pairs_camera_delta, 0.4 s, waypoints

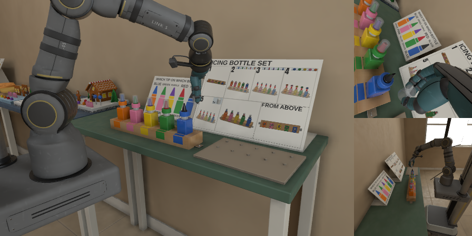R 64 -61 820, 5 96 27, 6 -28 96, 13, tips 12 26 104, 20 54 105, 5 49 104. Base. Camera 329, -4 -96 -28

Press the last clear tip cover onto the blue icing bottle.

position x=-42 y=-12 z=+19 rotation rx=-0.6 ry=-6.8 rz=-1.6 grip=-13 thumb thumb_x=+2 thumb_y=+14 thumb_z=-4 index index_x=-1 index_y=-9 index_z=-3 middle middle_x=+0 middle_y=-5 middle_z=-2 | base forward=+0 left=+0 turn_left=+0.0
